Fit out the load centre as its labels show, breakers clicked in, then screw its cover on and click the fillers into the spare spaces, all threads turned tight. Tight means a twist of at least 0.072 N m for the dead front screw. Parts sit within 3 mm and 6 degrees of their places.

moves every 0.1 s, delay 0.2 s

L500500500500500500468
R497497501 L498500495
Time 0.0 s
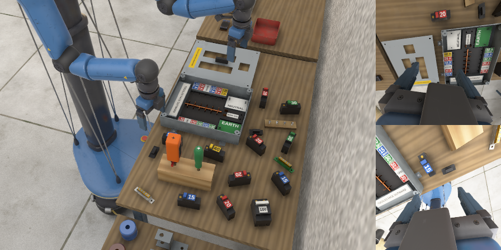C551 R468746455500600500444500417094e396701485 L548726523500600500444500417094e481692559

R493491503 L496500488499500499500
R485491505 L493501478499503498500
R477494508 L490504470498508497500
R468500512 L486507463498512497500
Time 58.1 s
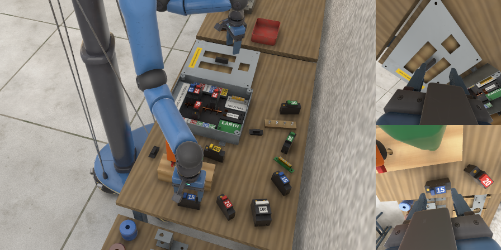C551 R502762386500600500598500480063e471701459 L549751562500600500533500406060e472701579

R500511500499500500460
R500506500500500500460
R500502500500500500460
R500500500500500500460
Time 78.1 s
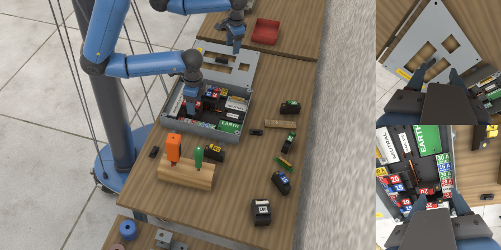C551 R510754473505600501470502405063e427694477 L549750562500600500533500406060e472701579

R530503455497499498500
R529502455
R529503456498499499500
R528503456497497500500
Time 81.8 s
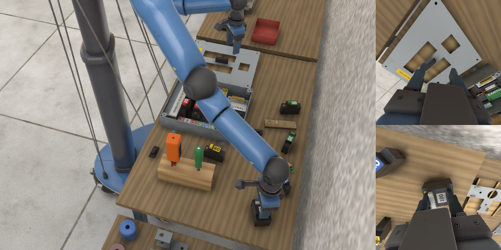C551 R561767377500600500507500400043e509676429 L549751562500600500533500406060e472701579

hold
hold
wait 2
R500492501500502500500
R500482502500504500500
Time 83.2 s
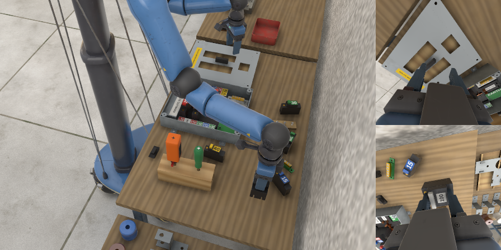C551 R558745397500600500463500407043e497692448 L549751562500600500533500406060e472701579

R493498551501525500500
R493499551500526500500
R494499551500526500500
R494499551501526500500
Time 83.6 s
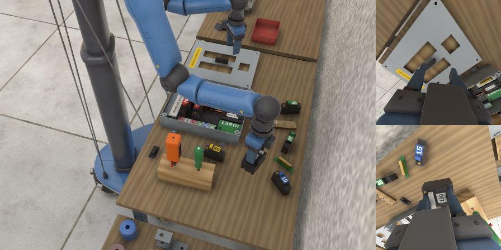C551 R555744419500600499430499428043e487698461 L549751562500600500533500406060e472701579

R493499551501526500500
R493500551500526500500
R494500551500526499500
R494500551501525499500
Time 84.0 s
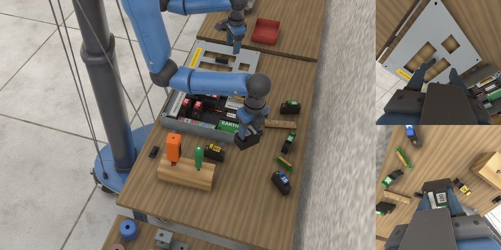C551 R552744442500600499408499461043e478701469 L549751562500600500533500406060e472701579

R493501551501524500500
R493501551501523500500
R494503550501522500500
R495504548500520500500
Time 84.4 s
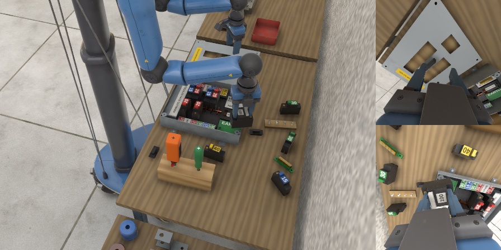C551 R548744465500600500400500498043e471702474 L549751562500600500533500406060e472701579

R495508540500517500500
R496512531501513500500
R498514519501509500500
R499512509500506500500
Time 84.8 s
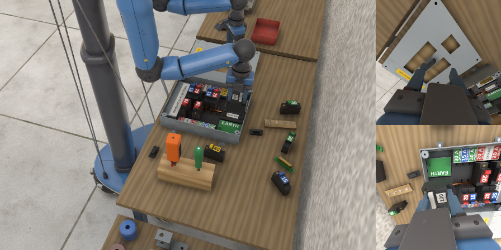C551 R546747482500600500403500524043e468702475 L549751562500600500533500406060e472701579

R499507503500503500500
R500501501
hold
hold
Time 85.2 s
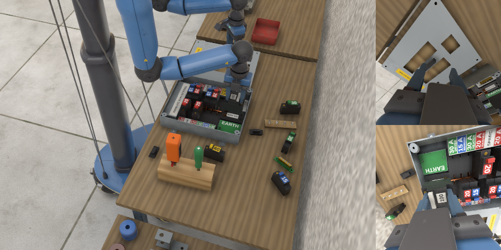C551 R546751485500600500404500530043e467702475 L549751562500600500533500406060e472701579

hold
R500503500
R501507500
R501515500
R501520500500500499500
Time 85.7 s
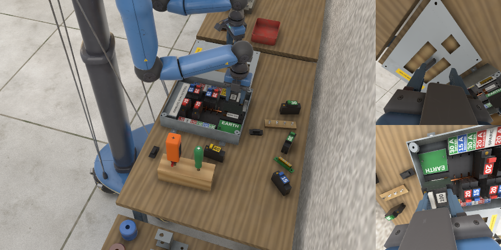C551 R546753485499600500404500529043e467702475 L549751562500600500533500406060e472701579

R500517500
R500511500
R499505500
R497501501
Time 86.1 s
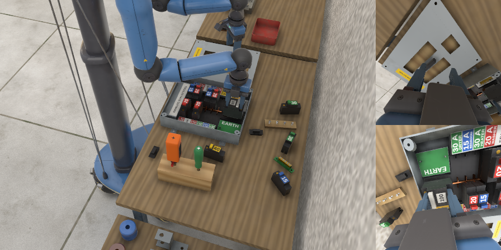C551 R546761485500600500404500529043e467702475 L549751562500600500533500406060e472701579

R498502501
R500506500
R500508500
R501509500
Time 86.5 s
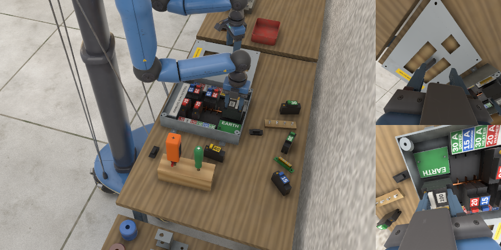C551 R546763485500600500404500529043e466702475 L549751562500600500533500406060e472701579

R500512500
R500515499
R500516500
R500514500
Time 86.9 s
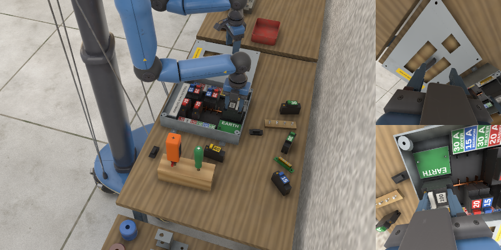C551 R546764485500600500404500530044e468702475 L549750562500600500533500406060e472701579

R500506500
R500498500
R500496500
hold
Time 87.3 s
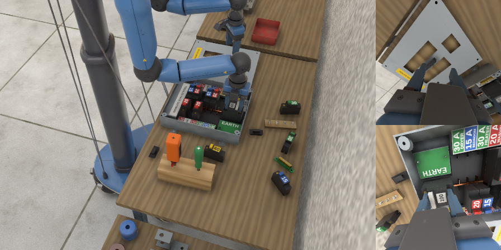C551 R546764485500600500404500530043e467702475 L549751562500600500533500406060e472702579

hold
hold
R500496500500500500517
hold
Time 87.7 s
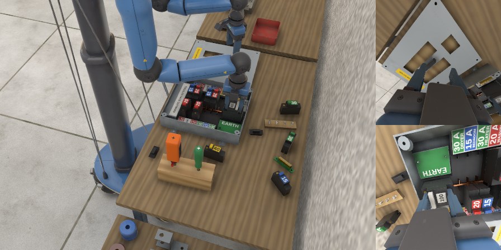C551 R546764485500600500404500530043e467702475 L549750562500600500533500406060e472701579

hold
hold
R499499500
R499492500
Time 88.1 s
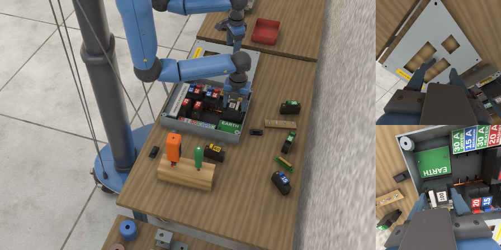C551 R546762485501600500404501530060e467702475 L549751562500600500533500406060e472701579

R501484499500499500500
R509478494500493500500
R518477487500485500500
R529484478500477501500
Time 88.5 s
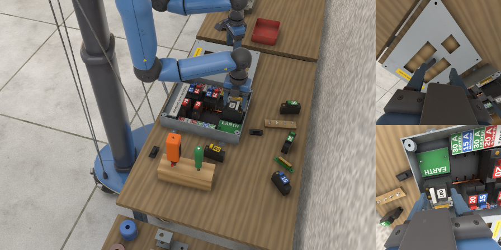C551 R548756484501600500403501525060e468702475 L549751562500600500533500406060e472701579

R539493472500470501500
R541499470500467500500
R540502470500466499500
R539503471499466500500
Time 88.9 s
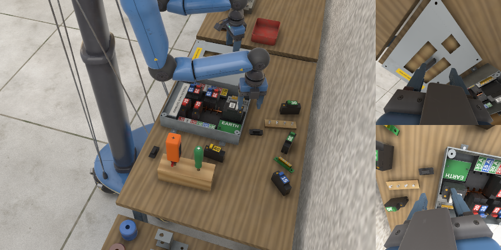C551 R563752473500600501401500483060e484700474 L549751562500600500533500406060e472701579

R539502472499466500500
R539502471499467499500
R539503471500468499500
R535503475500473500500
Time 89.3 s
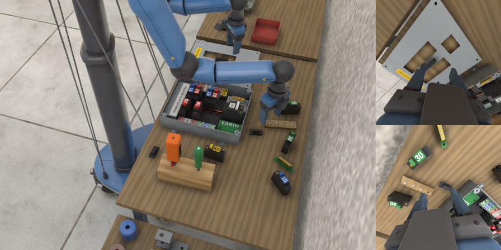C551 R581753460500600500423500436060e502694470 L549751562500600500533500406060e472701579

R529504479499479500500
R520506485499487499500
R511506492500494499500
R504503497
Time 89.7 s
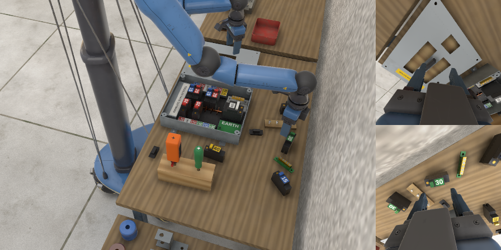C551 R594756450500600500447500415060e516685465 L550751562500600500533500406060e472701579

R501500499
hold
hold
hold
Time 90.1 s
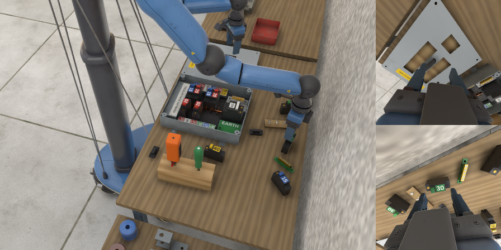C551 R595757449500600500449500414060e518684464 L549751562500600500533500406060e472701579

R500506500500501500500
R500512501
R500517501500501500500
R500518500
R500515500
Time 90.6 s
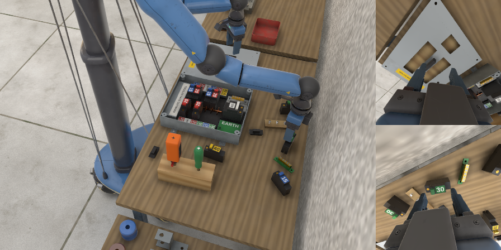C551 R595760449500600500448500415060e519683464 L549751562500600500533500406060e472701579

R500511500500500500460
R500506500500500500460
R500502500500500500460
R500501500500500500460
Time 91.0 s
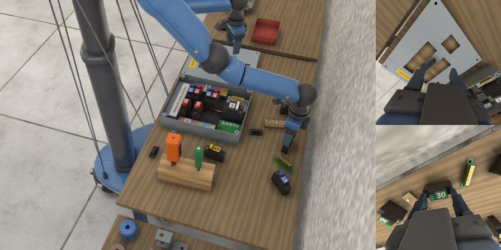C551 R595767449500600500448500415059e521681464 L549751562500600500533500406060e472701579

R500500500500500500490
R500500500500500500490
R500500500500500500490
hold
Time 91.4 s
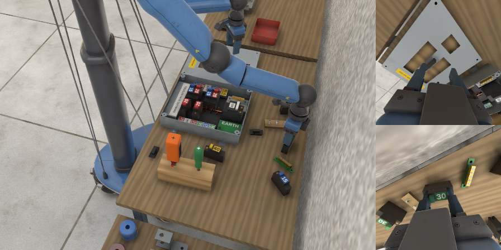C551 R595767449500600500448500415043e522681463 L549751562500600500533500406060e472701579

hold
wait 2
R499492500500497500500
R499482500500493500500
R500474500500486500500
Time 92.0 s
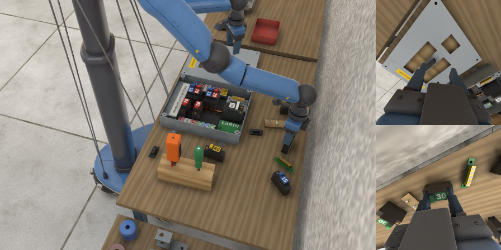C551 R595766449500600500449500414043e521682464 L549751562500600500533500406060e472701579

R498469501500479500500
R497465502500474500500
R495464502500471500500
R492464503500469500500
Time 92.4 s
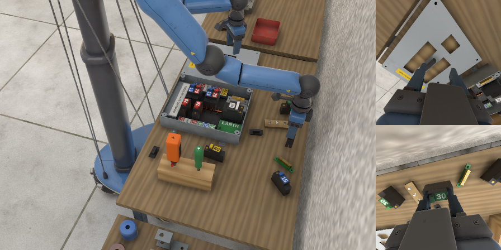C551 R595753450500600500477500403043e516685465 L549751562500600500533500406060e472701579

R489467505500468501500
R483473508499468501500
R478481510499468500500
R473491512500469500500
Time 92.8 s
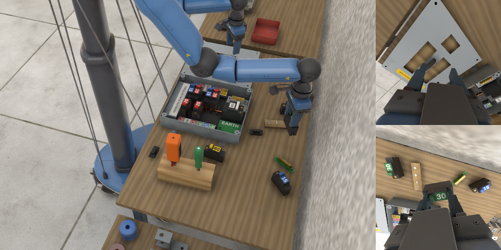C551 R590738452500600500526500403043e511689466 L549751562500600500533500406060e472701579

R470498513500469501500
R470503513500468501500
R471504512500468500500
R471504513500468500500
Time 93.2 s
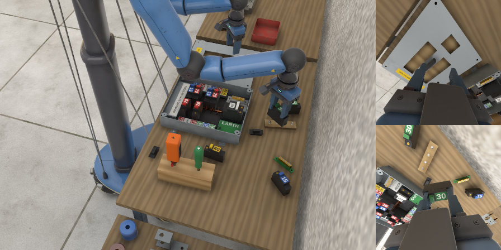C551 R577736457500600500568500427043e500695469 L549751562500600500533500406060e472701579

R472504513500468500500
R472505512500469501500
R471505512500469501500
R471505513500468500500
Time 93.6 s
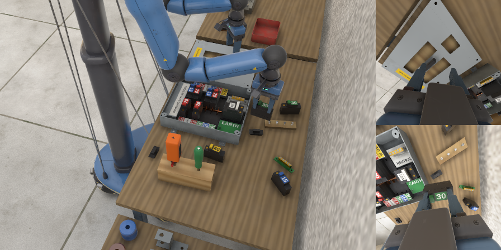C551 R564738463500600500595500468043e487699472 L549751562500600500533500406060e472701579

R471505513500468500500
R471504513500468501500
R470504513500469501500
R470505513501469500500
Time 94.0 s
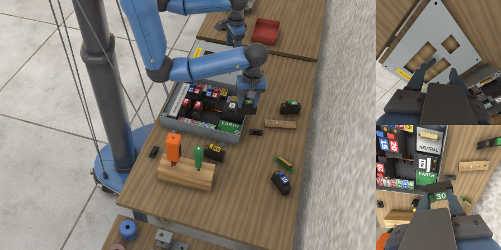C551 R551741468500600499599500517043e474702474 L549751562500600500533500406060e472701579

R469505513501468500500
R468505514500468500500
R468504515500469500500
R467503514500469500500
